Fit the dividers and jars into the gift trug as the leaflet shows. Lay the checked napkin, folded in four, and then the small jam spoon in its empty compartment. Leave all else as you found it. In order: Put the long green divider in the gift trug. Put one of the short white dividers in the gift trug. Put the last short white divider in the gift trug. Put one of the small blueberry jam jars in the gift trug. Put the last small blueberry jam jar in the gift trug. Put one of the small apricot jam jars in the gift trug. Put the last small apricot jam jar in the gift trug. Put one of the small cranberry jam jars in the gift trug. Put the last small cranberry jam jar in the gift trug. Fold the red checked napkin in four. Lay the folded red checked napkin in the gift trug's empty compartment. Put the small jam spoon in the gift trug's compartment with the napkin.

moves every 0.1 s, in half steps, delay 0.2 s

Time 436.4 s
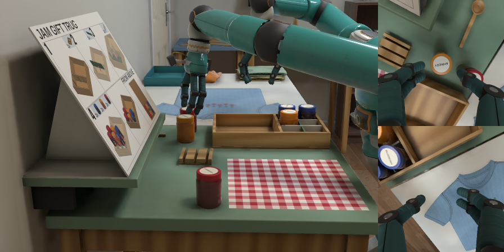C517 R555574610500600500410500544057t500462645i512537647m488537647e611527657 L499583563482598494468500595058t500538645i512463646m488463647e546533501

L496526500
L497522498
L498514499
hold
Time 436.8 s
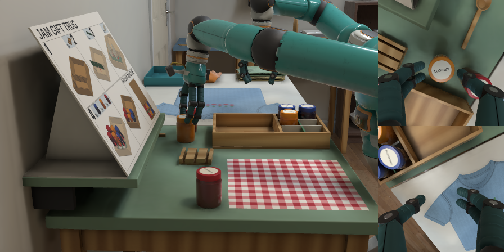C517 R555574610500600500410500544057t500462645i512537647m488537647e611527657 L498590563482598494468500595058t500538645i512463646m488463647e545536501

hold
Lt500496500i500504500m500504500
Lt500488500i500512500m500512500
Lt500488500i500512500m500512500
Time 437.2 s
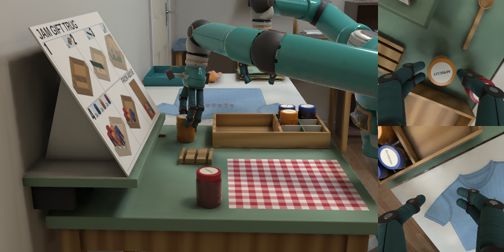C517 R555574610500600500410500544057t500462645i512537647m488537647e611527657 L498592562482598494468500595058t500538645i512463646m488463647e545537500

Lt500493499i500505499m500506499
Lt500484495i500511497m500509497
Lt500473490i500520494m500517494
Lt500472489i500522493m500520494
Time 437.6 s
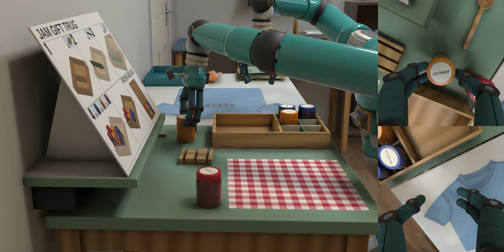C517 R555574610500600500410500544057t500462645i512537647m488537647e611527657 L498592562482598494468500595043t500531646i512470647m488472647e545537500

Lt500470488i500527492m500523493
hold
hold
L500486500
L502470501
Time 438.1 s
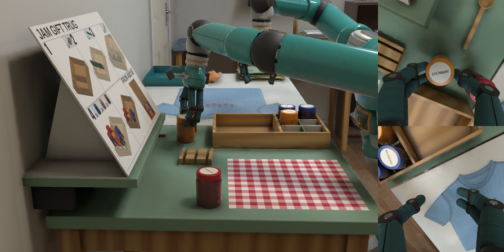C517 R555574610500600500410500544057t500462645i512537647m488537647e611527657 L498592562482598494468500595039t500528645i512470646m488473646e545537500

L513458501500498500500
L532450500500494500500
L558440503500492500500
L577436503500490500500
